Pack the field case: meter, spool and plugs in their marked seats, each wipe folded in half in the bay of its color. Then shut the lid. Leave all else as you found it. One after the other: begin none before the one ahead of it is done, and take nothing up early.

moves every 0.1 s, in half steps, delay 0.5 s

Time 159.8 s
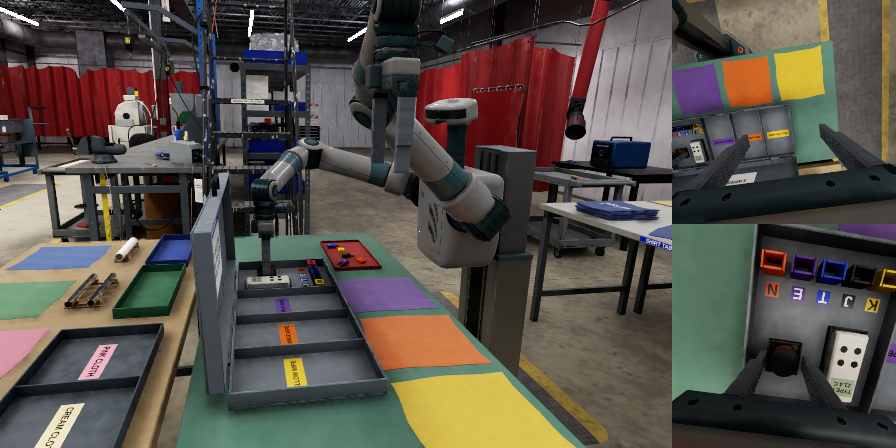C514 R446629599500600500519500402063e482538679 L525524448499600501519501402128e531493528

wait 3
R501490503e489512455 L503490503e491512456
R501474503e489494455 L503472503e491494456
R503454503e489476455 L503454503e491478454
R502442505e491466456 L505440504e495468451
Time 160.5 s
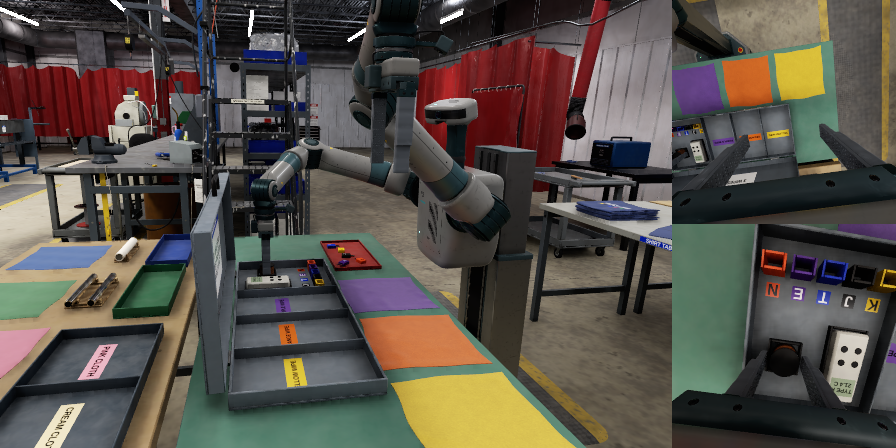C514 R446629599501600500519500402062e482538679 L525524448500600501519501402128e531493528

R502440505e491466456 L505438504e495468451
R503444503e489470455 L506442502e495470451
R503450503e490472453 L503448503e492472452
R501456503e488476453 L503456503e489476455
R500470504e486484452 L502468505e486482458
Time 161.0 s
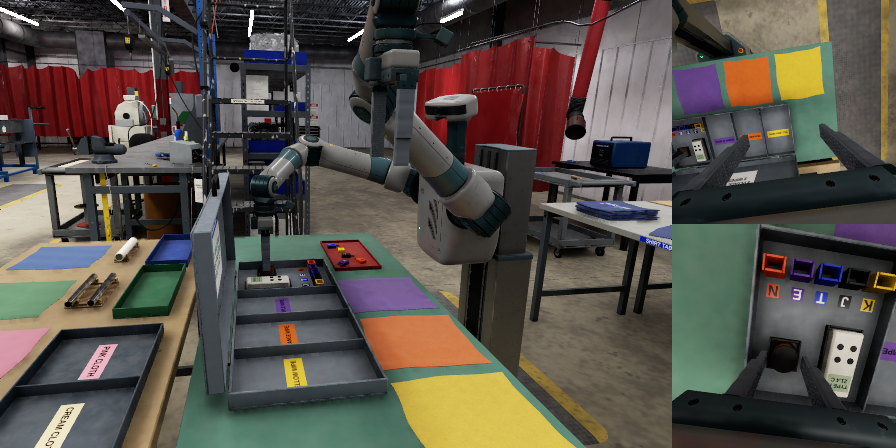C514 R446624599501600500519499402062e482533679 L524520448500600501519501402128e531489528

hold
hold
hold
hold
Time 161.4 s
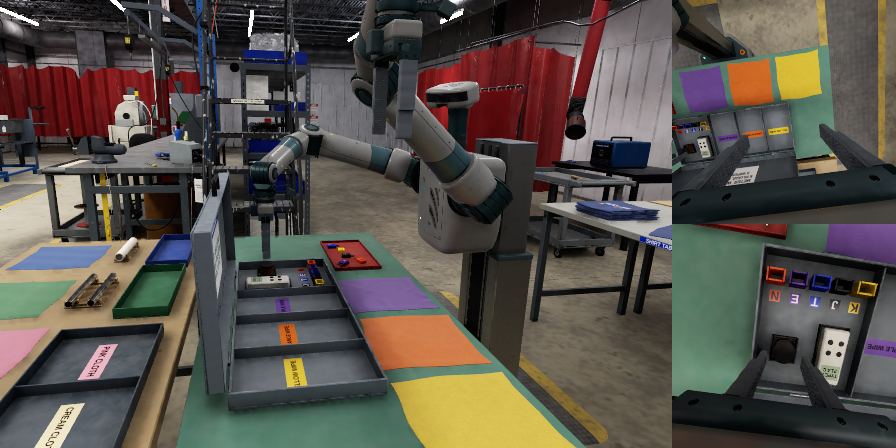C514 R446614599501600500519499402062e482524680 L525509448500600501519501402128e531479528

hold
hold
B497500500
B486500500
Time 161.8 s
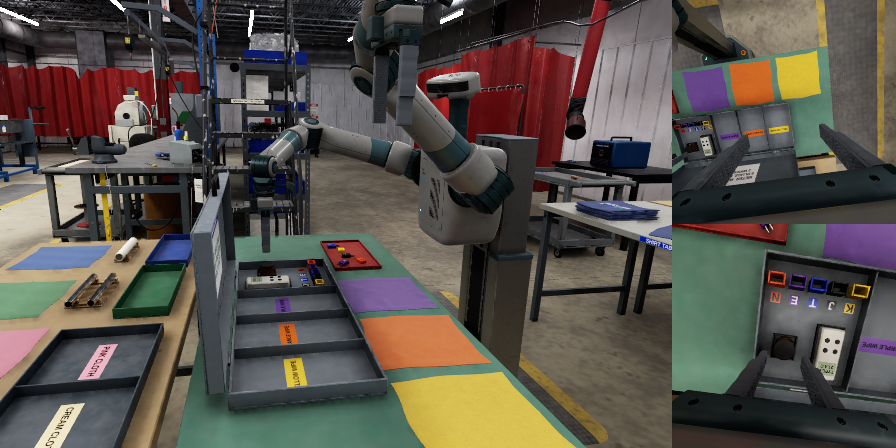C514 R446610599501600500519499402062e482519680 L525505448500600501519501402128e531474529

B471500500
B456498502
B445497503
L524496498 B440496504
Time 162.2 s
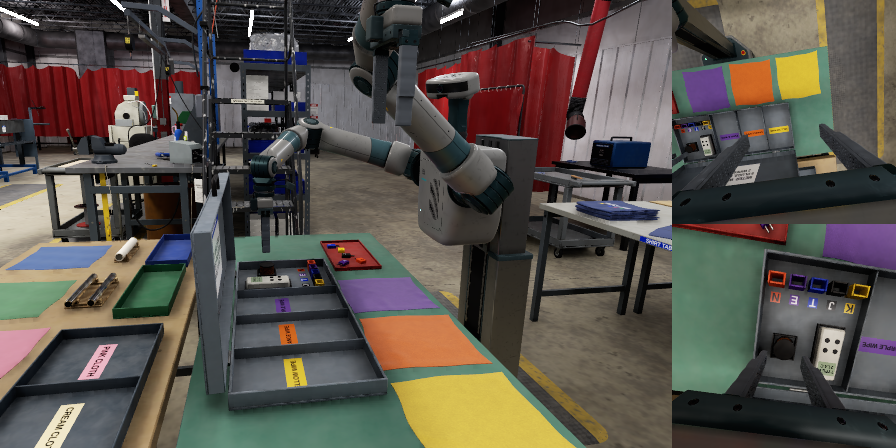C514 R446610599501600500519499402062e482519680 L525505448500600501519501402128e531474529

B443497502
B451500500
B467503498
B485502497
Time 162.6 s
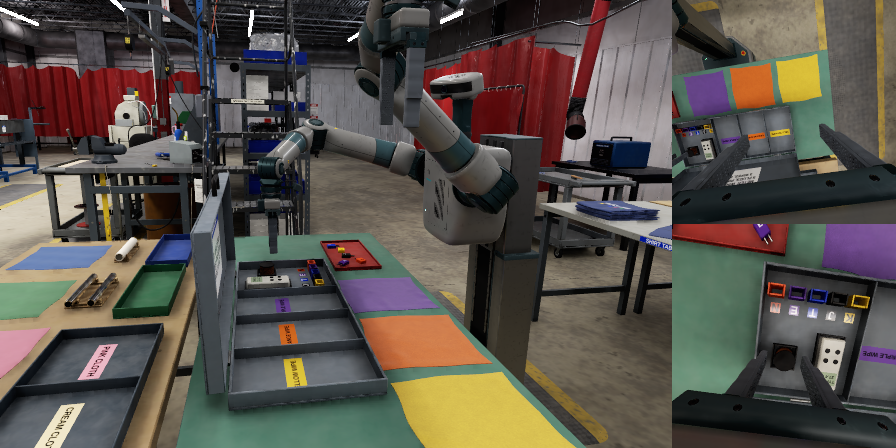C514 R454611602502600499518499402062e493518682 L531506450501600501518501402128e540473530

hold
hold
R502498501
R510492502499500502500
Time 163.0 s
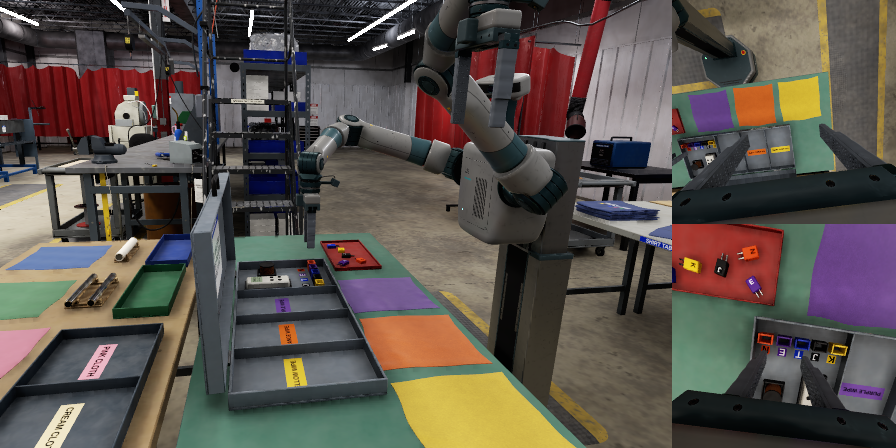C514 R484607603499600500519501402062e515520686 L566505452497600502520502402128e564474536

hold
hold
hold
hold
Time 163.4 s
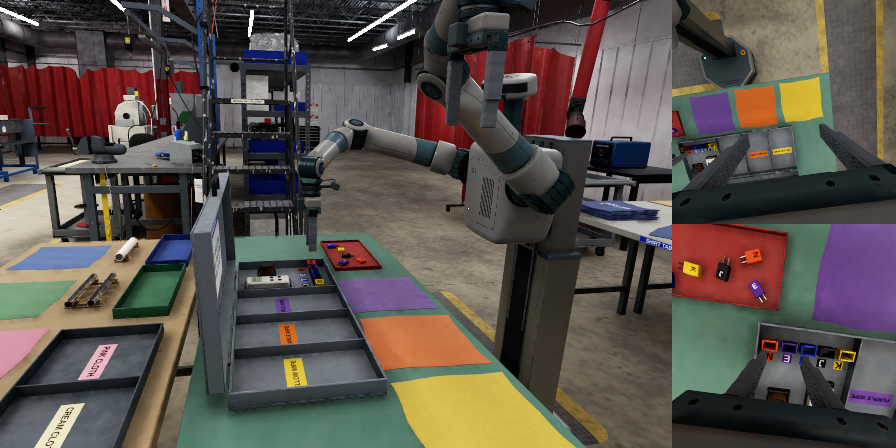C514 R482611607501600500518499402062e519523688 L560506455500600500519500402128e565476540

hold
hold
hold
R505500504 L504502506
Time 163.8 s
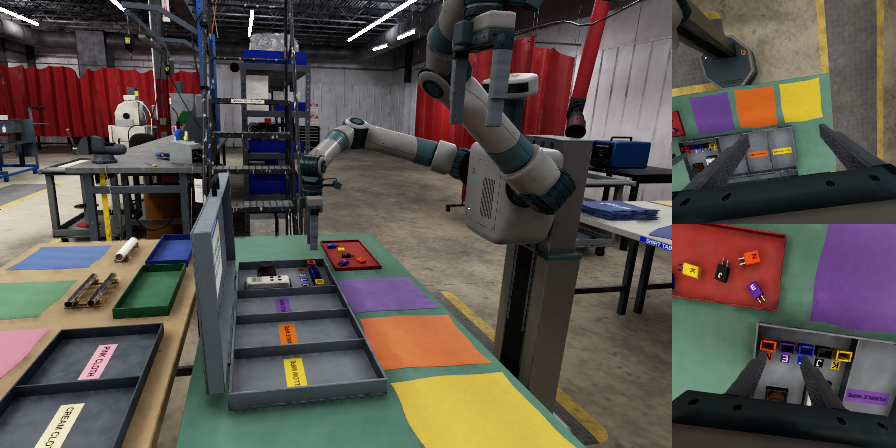C514 R484610606500600499518499402062e519522689 L563505455499600500519501402128e566476540

R512504509500506504500
R520506516504512508503
R527510525506522513500
R533510532508528518497
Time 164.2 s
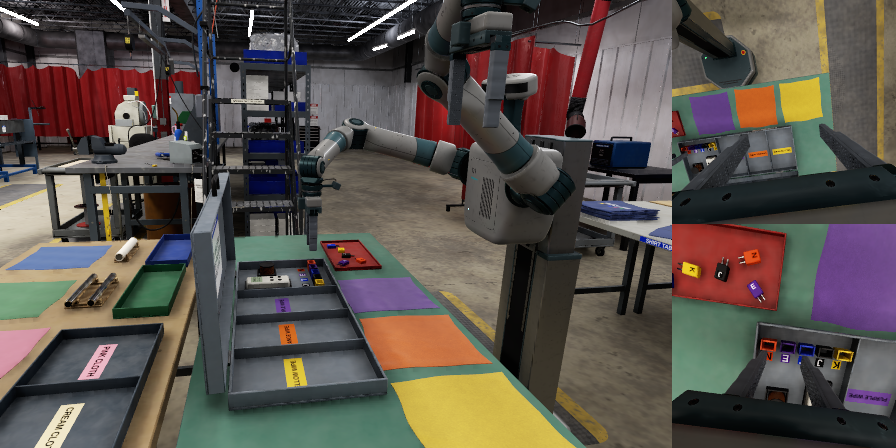C514 R483610606501600499518499402062e519522689 L562505455500600501519501402128e565476540

R538512536509530521500
R541514534509532521500
R541514534509532521500
R540514536509532521497
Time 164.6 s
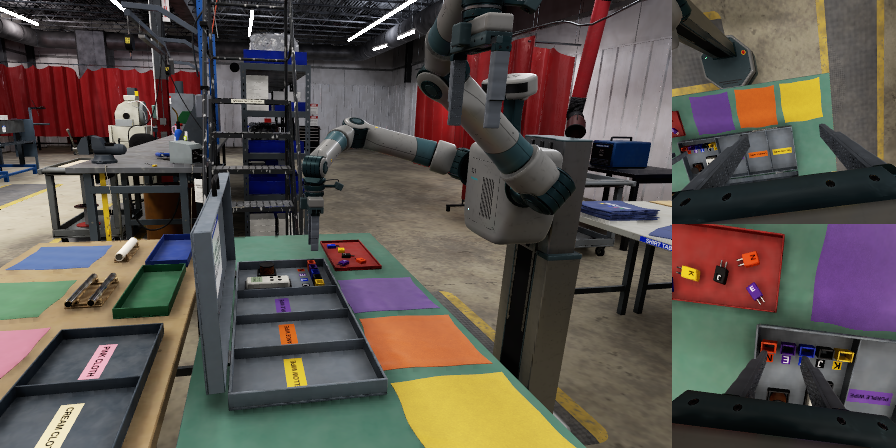C514 R485610607498600500515500401062e519521690 L562506455499600501519501402128e565476540

R540514536511532521500e500464419
R540514536511532521500e501466413
R540510536511532521500
R540510536509532521497
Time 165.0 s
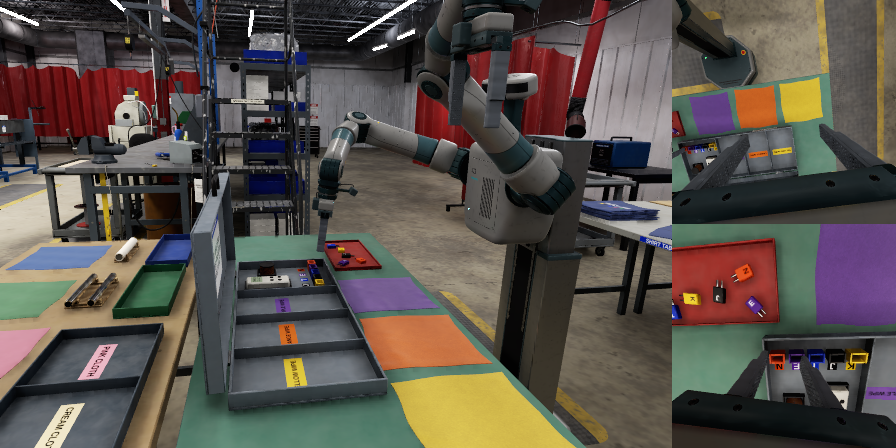C514 R491612612487599507497506400059e521515692 L562505455499600501519501402128e565476540

R539508538509532521507
R540510541509532521500
R543512539509532521500
R542512537511532521500
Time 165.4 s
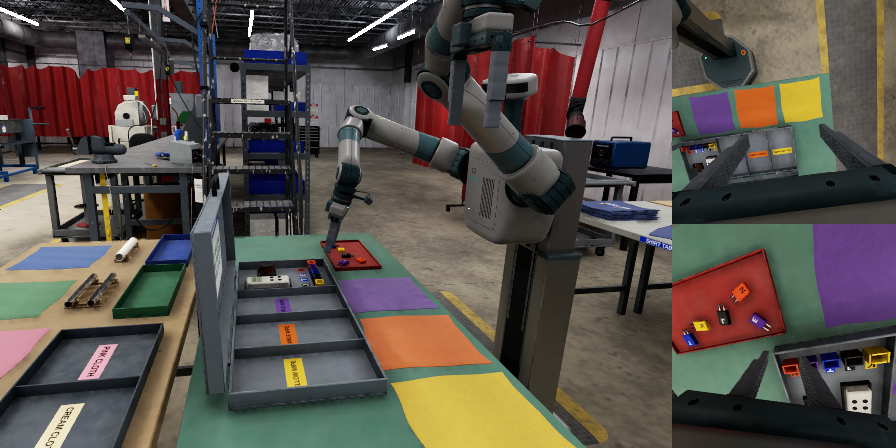C514 R498615618477596516476511403056e523510688 L562506455500600501519501402128e565476540

R542512537511532521500
R542510537511532521496
R541508539509532521500e503500388
R541508539509534521500e503506390
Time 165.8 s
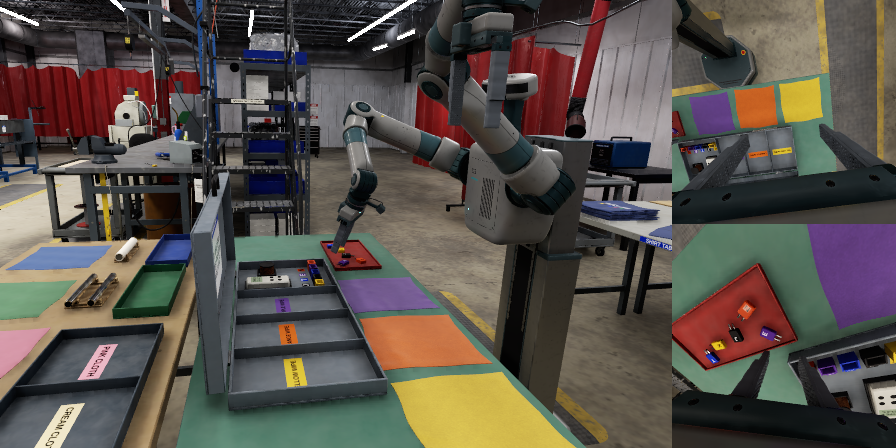C514 R506616623469591527457512411053e523507683 L562506455500600501519501402128e565476540

R542508537509532522500e497526401
R544510538511532521500e490546413
R540512536510530519500e492546418
R535512532509526516503
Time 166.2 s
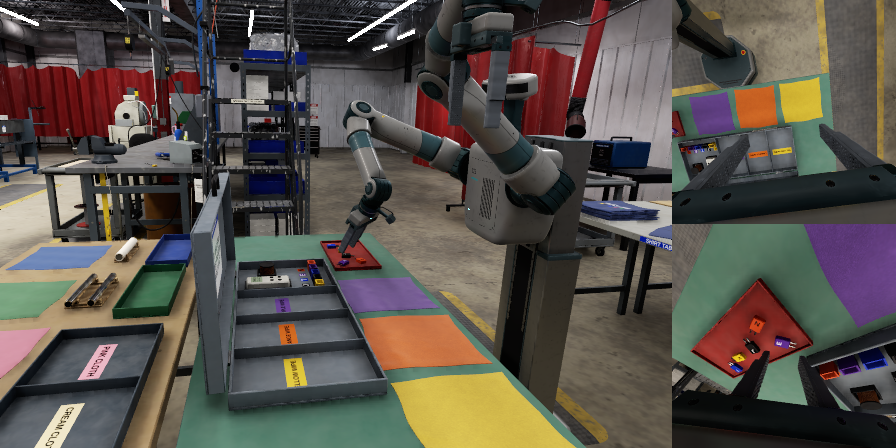C514 R514618629464585539439510422048e522507674 L562506455499600501519501402128e565476540

R527508525507520515500
R521506518505514510494
R510504512502508507500
R504504508501504503500
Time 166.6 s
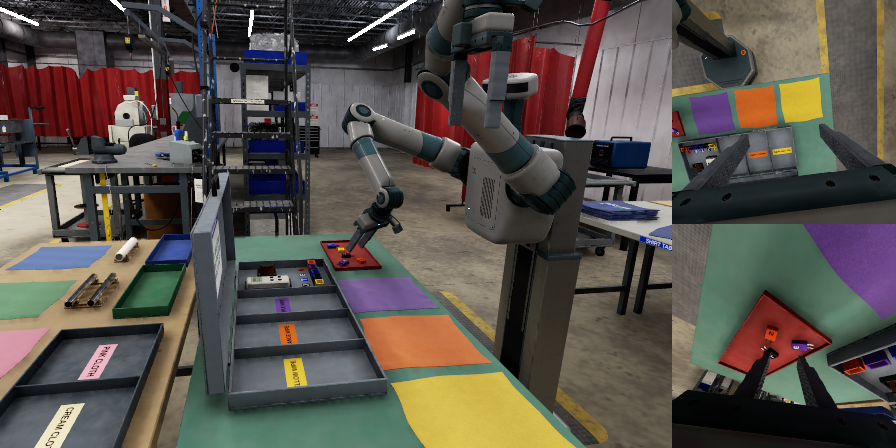C514 R521619635462577551423505436049e521510665 L562506455499600501519501402128e565476540

hold
hold
hold
hold
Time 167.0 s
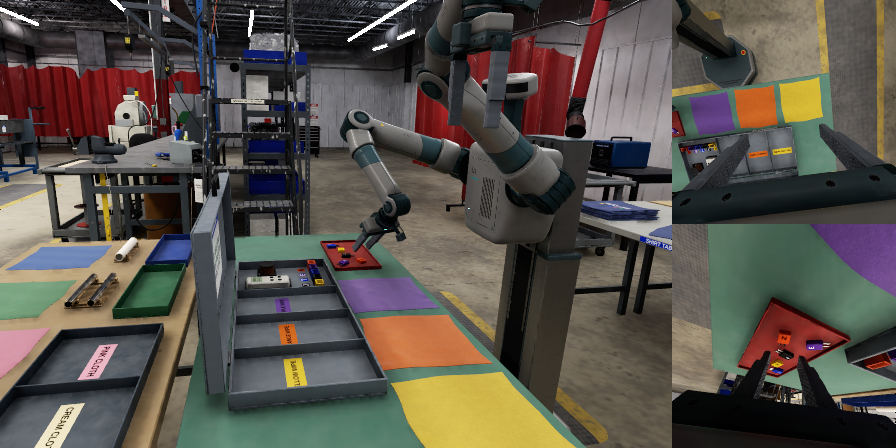C514 R527620639463571560415501447046e520515660 L562506455499600501519501402128e565476540

hold
hold
R498502506
R498504506
R496504505
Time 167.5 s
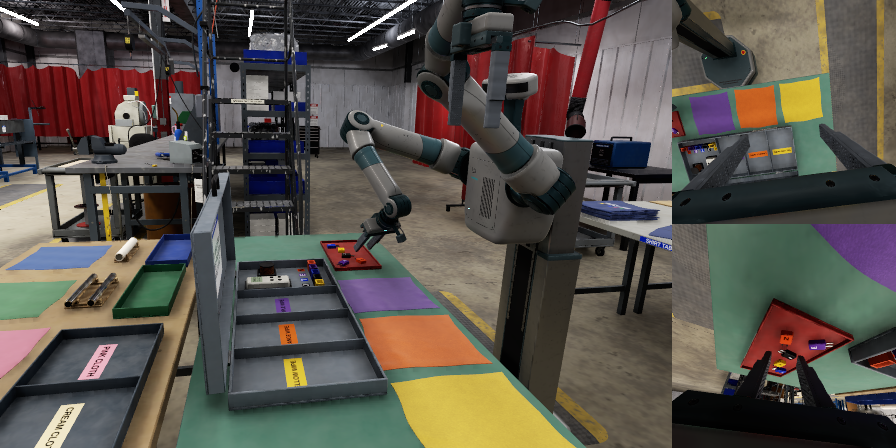C514 R527620640464571561414500449046e520515659 L562506455499600501519501402128e565476540

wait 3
R498516506500500500497
R498528506500502500495
R498538506
R496538505499500502497
R497540503499500502500
R499538504
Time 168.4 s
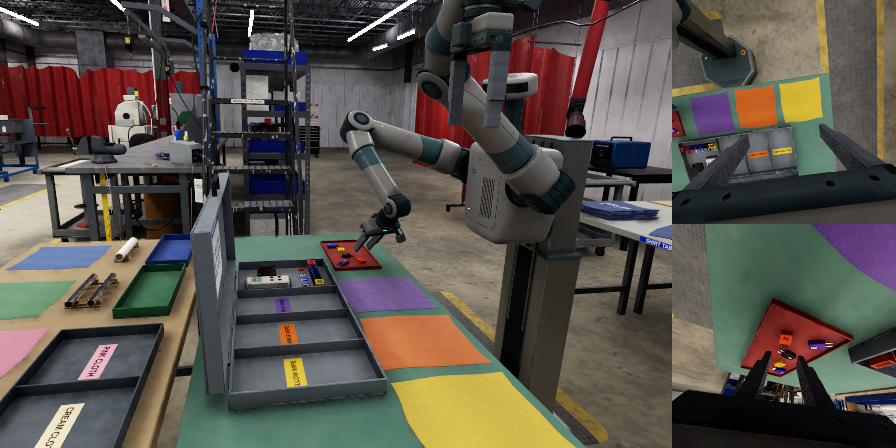C514 R527620640464571561414500449046e520515659 L562506455499600501519501402128e565476540

R499528504
hold
hold
hold
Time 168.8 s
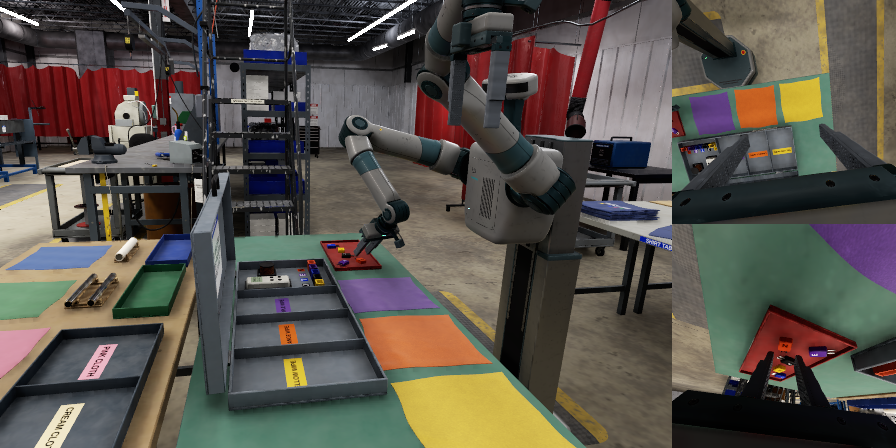C514 R527626640465571561414500449038e519520658 L562506455499600501519501402128e565476540

R499502504
R499504504
R499506504500500500503
R500508504
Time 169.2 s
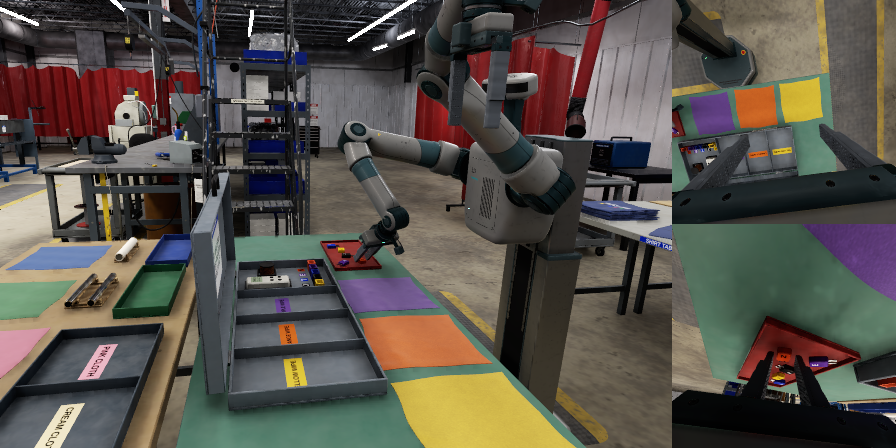C514 R527631640464571561414500450038e518524657 L562506455499600501519501402128e565476540

R501510503500500500496
R501510503
R501512503
R499510502
R499510502
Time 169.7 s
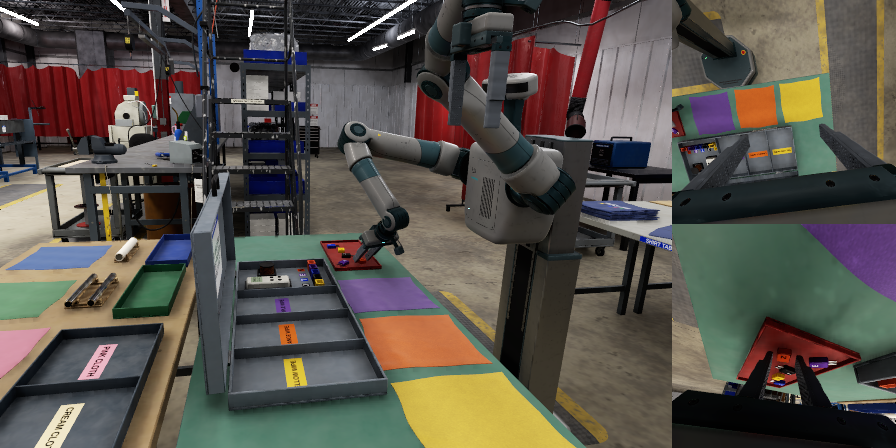C514 R527631640464571561414500450041e518525657 L562506455499600501519501402128e565476540

R503502503 L504502506
R501502503498500499503
R501502503498500499503
R499502504500500500503
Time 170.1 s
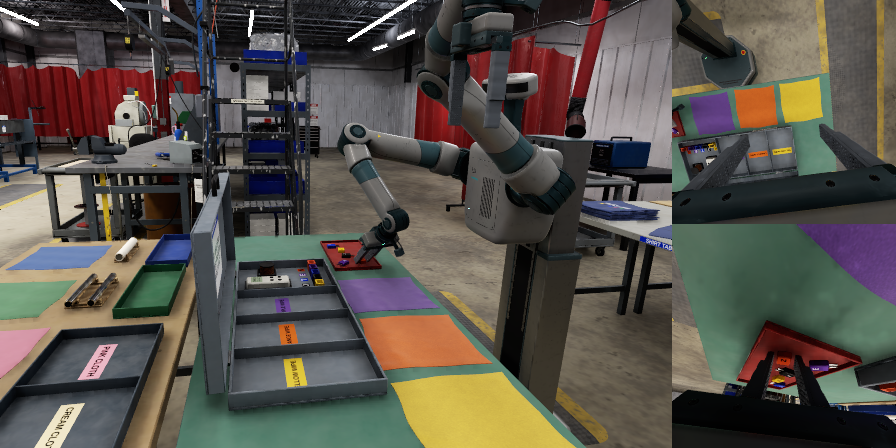C514 R527632640465571561414500450037e518526656 L562506455499600501519501402128e565476540

R499502504500500500496
hold
R496502505499500502495
R496502505499498502495
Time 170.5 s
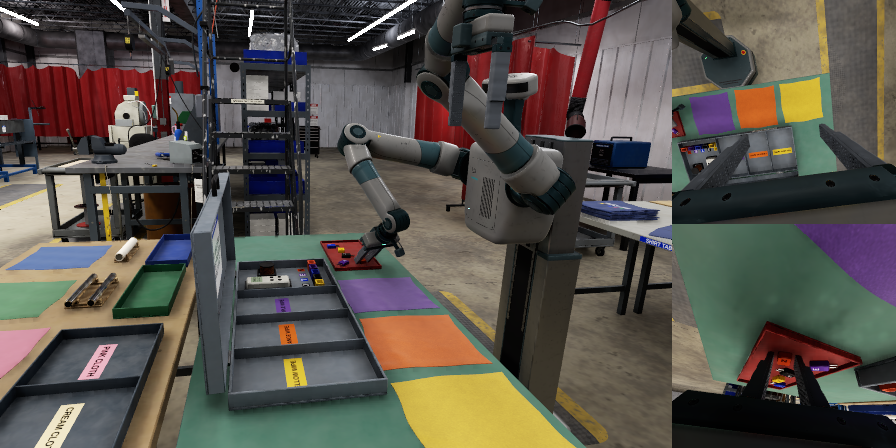C514 R528632640465571561414500450040e518526656 L562506455499600501519501402128e565476540

R496502505499498502495
R499502504500500500495
R499502504502500501495
R499502504502500501495
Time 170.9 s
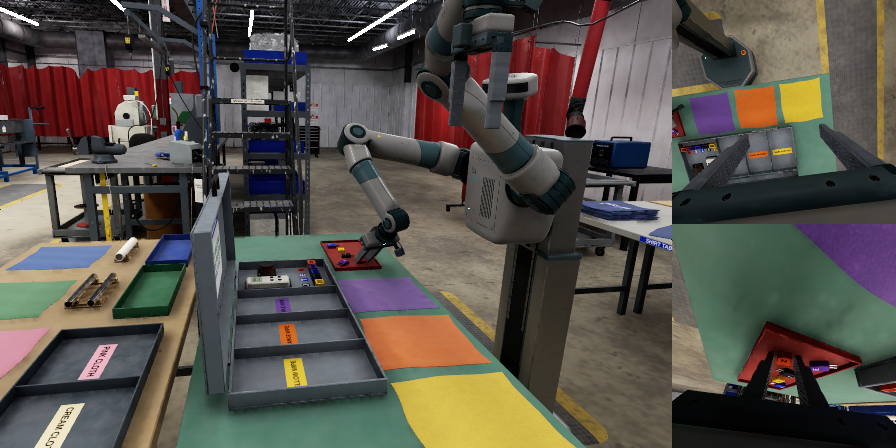C514 R528632640465571561413500450033e518526656 L562506455499600501519501402128e565476540

hold
R499502504500500500495
hold
hold
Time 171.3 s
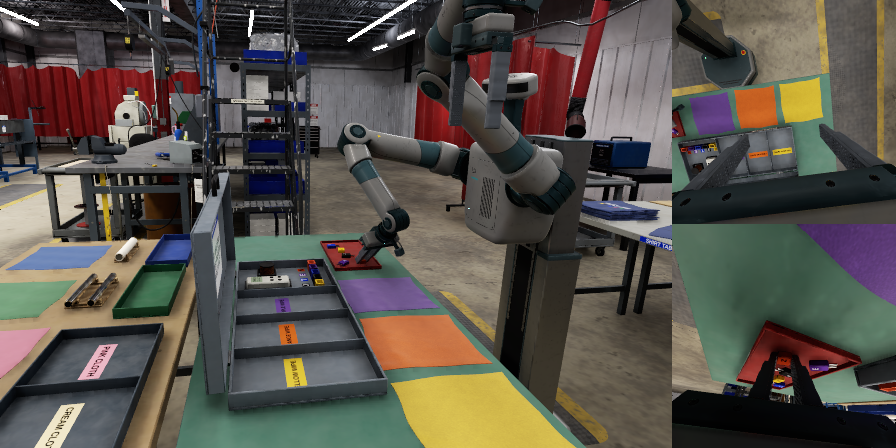C514 R527632640464571561414500450025e518526657 L562506455499600501519501402128e565476540

hold
hold
hold
hold
hold
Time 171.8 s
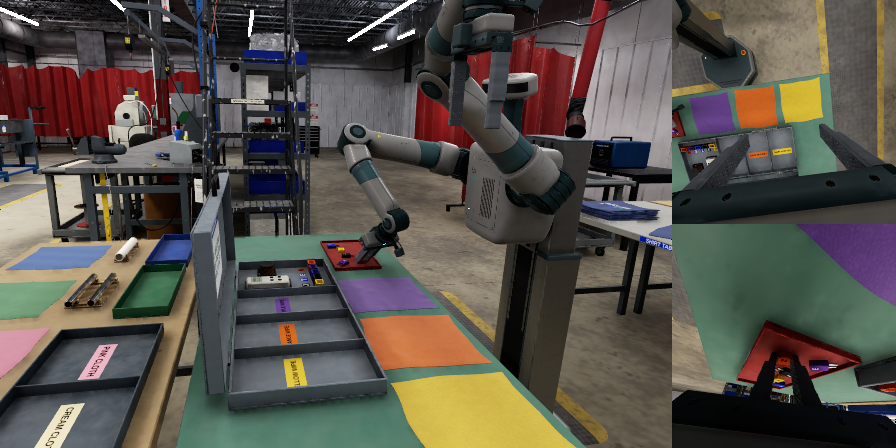C514 R527632640465571561414501449024e518526656 L562506455499600501519501402128e565476540

hold
R497478503495504502500
R495454502492508505500
R494440500485514507500
R494444500479518509500
R491456497476522512500
R486470497474524514500
R483478494474526514500
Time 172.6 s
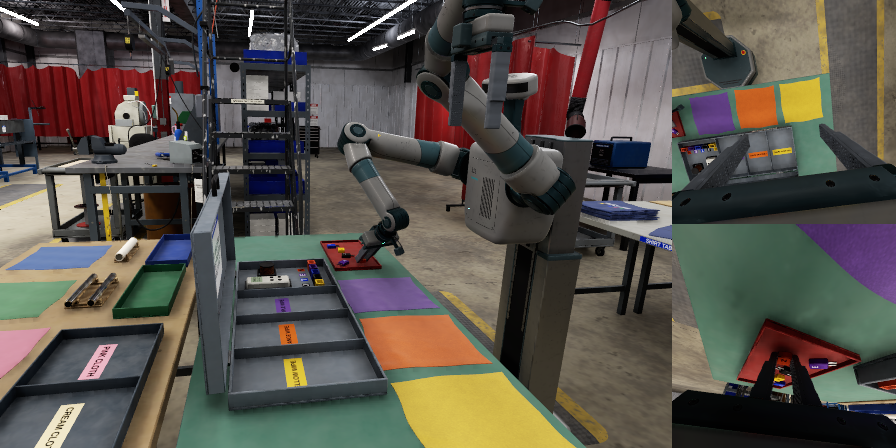C514 R527630640465571561413499450024e518525657 L562506455500600501519501402128e565476540

R481482493472526513500
R479482492472524513500e508478496
R478486492472524513500e507476498
R476488491471524515500
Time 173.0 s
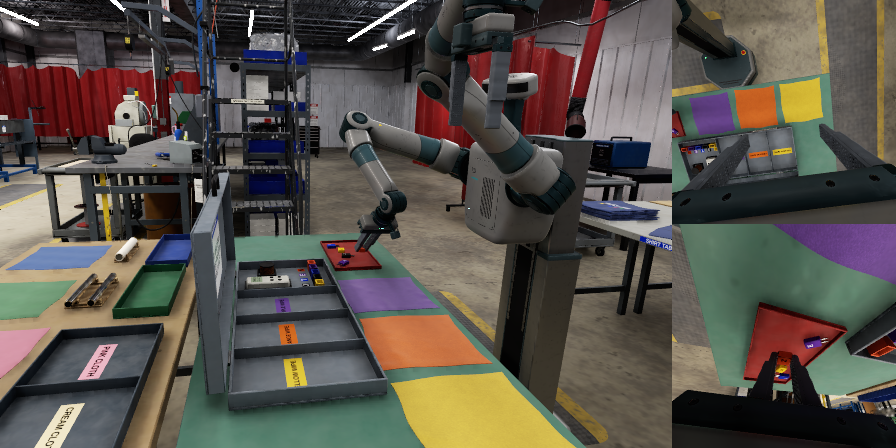C514 R526620639467577555409488461024e519516666 L562506455499600501519501402128e565476540

R474488490471526515500
R473490488471526515500
R471492487470526512500
R471494487470524512500
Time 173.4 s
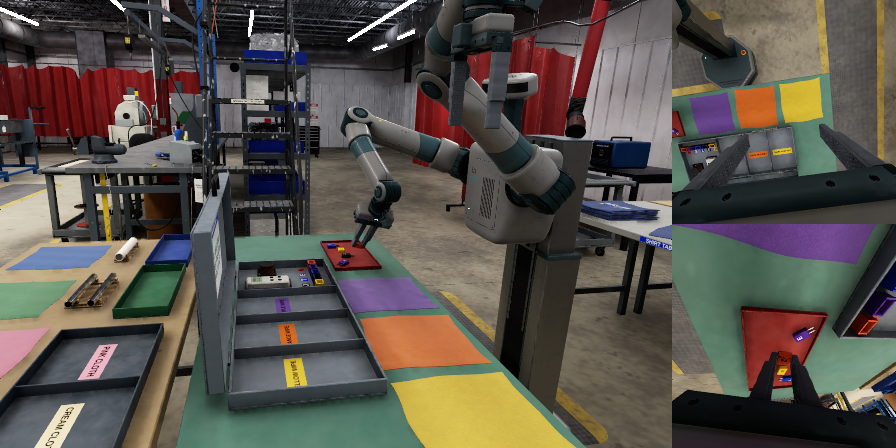C514 R523617637469583546405476479024e521512676 L562506455499600501519501402128e565476540

R469494486472524513500
R470496484472524513500
R470496482471526515500
R470498484469526514500
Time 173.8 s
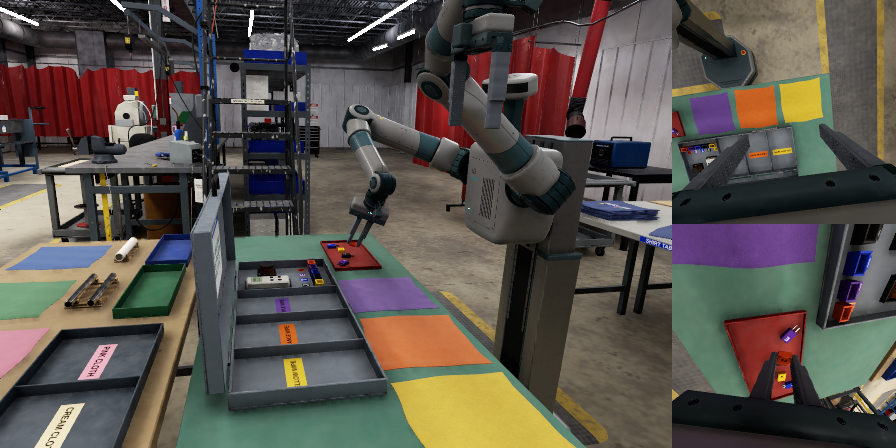C514 R518614634468588536406466500024e522510685 L562506455500600501519501402128e565476540

R470498484471526515500
R469498486472524513500e492502469
R469498486472524513500e491502467
R468500488470524512500e490508469
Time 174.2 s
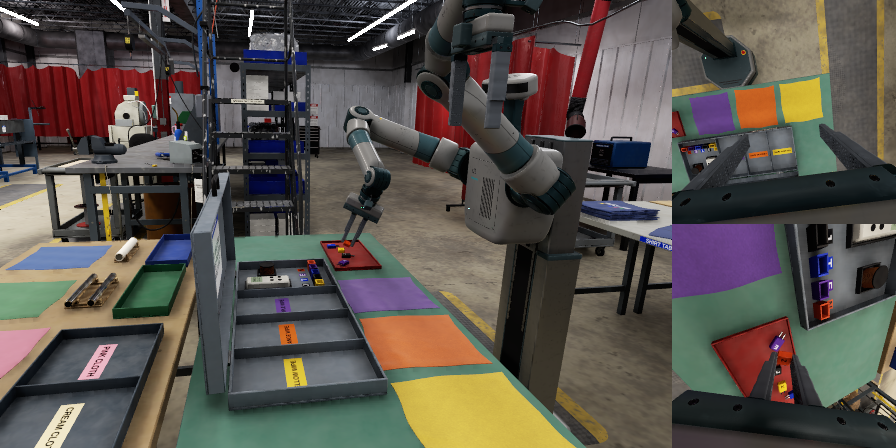C514 R513613631466591525410461520024e523511693 L562506455499600501519501402128e565476540

R470502489469526514500e488512470
R470504489471526515500
R472504490471526515500
R471502487472524513500
